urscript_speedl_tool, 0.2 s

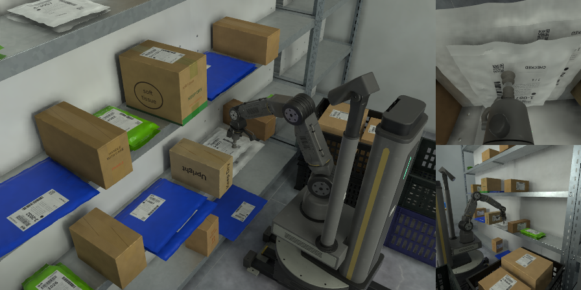R 73 1214 1611, -11 99 4, -41 -1 -91, 0. Base. Camera 1781, 0 60 80, 100 0 0

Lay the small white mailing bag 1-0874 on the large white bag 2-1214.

speedl(in_tool([0.004, -0.004, 0.020, -0.01, 0.02, 0.02]), a=5)
rq_move(255)
set_base([0.000, 0.000, 0.00])
